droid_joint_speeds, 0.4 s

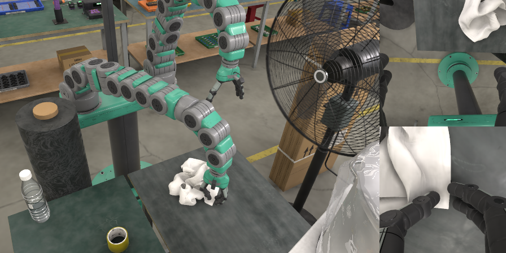R joints -18 26 0 2 -1 31 -20, 796 21 17, -1 -1 -100, 79 61 -2, 12, tips 0 -12 145, 12 14 146, -12 20 147. L joints 0 8 -2 17 3 30 87, 602 188 300, 0 0 -100, -8 -100 0, 126, tips 0 75 145, 12 -74 147, -12 -74 147. Camera 1355 -520 989, -62 46 -63, 55 83 6

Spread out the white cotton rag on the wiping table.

[0.00, -0.03, 0.00, 0.05, 0.00, -0.03, -0.01, 1.00, 0.000, 0.015, 0.000, 0.000, -0.013, 0.001, 0.000, -0.004, 0.002, 0.00, 0.00, 0.00, 0.00, 0.00, 0.00, 0.00, 0.00, 0.000, 0.000, 0.000, 0.000, 0.000, 0.000, 0.000, 0.000, 0.000]
